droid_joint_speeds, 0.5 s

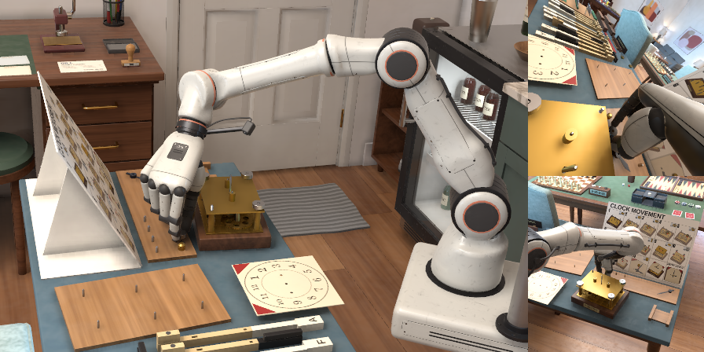R joints -8 28 84 20 78 -118, 636 230 32, 0 3 -100, 5 100 3, 9, tips 22 43 176, 22 85 178, 10 63 89, -14 60 80, -31 59 73. Torso joints 345. Base. Camera 71 1614 913, 25 -86 -45, -95 -31 7

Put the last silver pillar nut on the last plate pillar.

[0.00, -0.02, -0.03, -0.03, 0.04, 0.02, 1.00, 0.000, 0.000, 0.000, 0.000, 0.000, 0.000, 0.000, 0.000, 0.000, 0.000, 0.000, 0.000, 0.000, 0.000, 0.000, 0.000, 0.000, 0.000, 0.000]
